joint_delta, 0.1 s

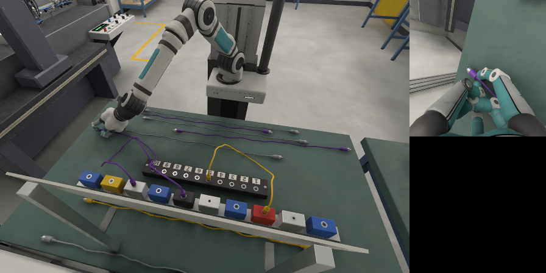R joints 29 35 92 -65 44 -41, 581 -472 15, 5 -75 -66, 55 58 -61, 24, tips 0 23 110, 11 -5 147, -16 -18 81, -8 10 146, -23 -8 146. Torso joints 510. Base. Camera 1047 88 619, -65 -15 -75, -22 97 0

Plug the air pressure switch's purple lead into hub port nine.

R500501500501500499494t500505490i489506492m503502512r509490492
